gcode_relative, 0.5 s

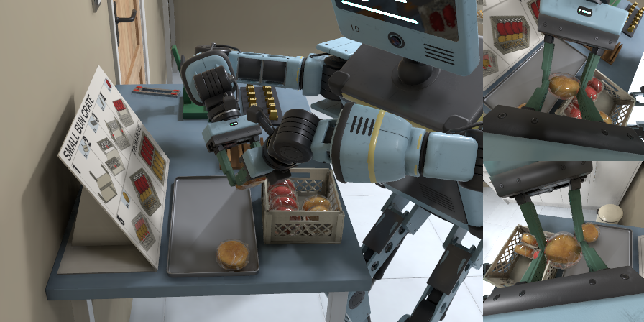R 505 -119 131, 15 73 -67, 98 -20 0, 64. L 510 -95 144, -14 -65 -74, -98 20 0, 54. Base. Camera 1172 625 756, -57 -65 -51, -76 65 1

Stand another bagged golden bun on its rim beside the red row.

T1 G91 G1 X0.1 Y-0.9 Z0.8 A0.0 B0.0 C0.0 S74.8
T2 G91 G1 X0.3 Y1.0 Z0.9 A0.0 B0.0 C0.0 S51.4
